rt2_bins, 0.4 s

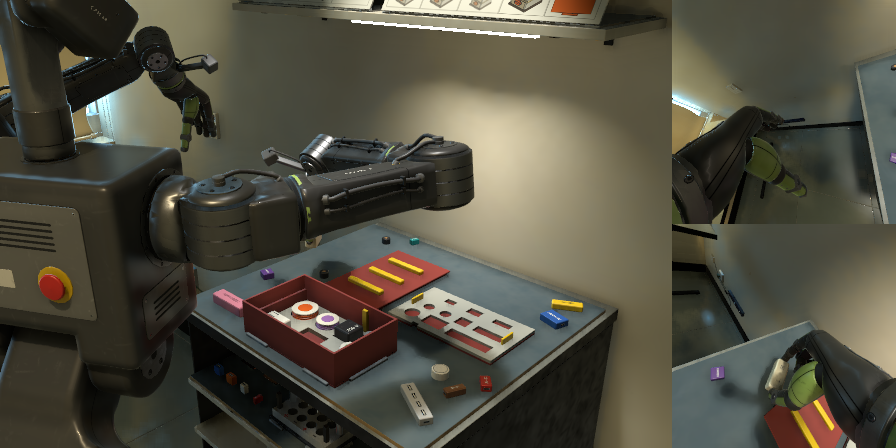R 536 -171 112, -1 17 -99, 100 7 0, 31, tips 15 14 124, 15 75 125, 6 44 67, -10 40 59, -21 40 54. L 566 87 282, 0 0 -100, -100 0 0, 96, tips 15 12 123, 21 -106 124, 4 -106 125, -13 -107 122, -28 -104 102. Base. Camera -637 -565 640, 89 26 -38, 28 -96 -2

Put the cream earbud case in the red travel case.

0 45 102 128 128 128 214 212 128 128 128 128 128 128 128 128 126 128 129 127 128 129 126 128 128 128 128 128 128 0 128 128 128 128 128 128 128 128 128 128 128 128 128 128 128 128 128 128
